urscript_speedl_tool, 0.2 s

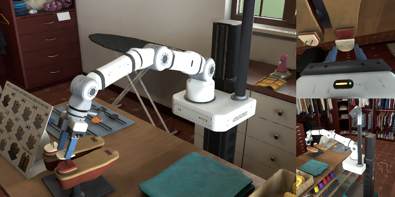R -288 597 930, -34 91 -24, 58 1 -81, 52. Base. Camera 806, -1 41 91, 100 2 0

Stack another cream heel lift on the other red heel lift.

speedl(in_tool([-0.002, 0.004, 0.002, 0.00, 0.00, 0.00]), a=5)
rq_move(157)
set_base([0.000, 0.000, 0.00])
